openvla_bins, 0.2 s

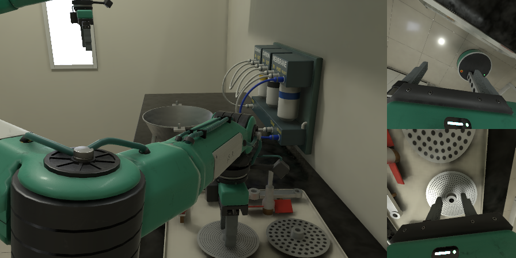R 67 202 685, 0 94 34, 8 34 -94, 43. L -380 -298 1243, 0 94 34, 37 31 -87, 110. Base. Camera 453, 0 -94 -34

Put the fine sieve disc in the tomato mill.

129 128 128 128 128 128 20 128 128 128 128 128 128 255 128 128 128
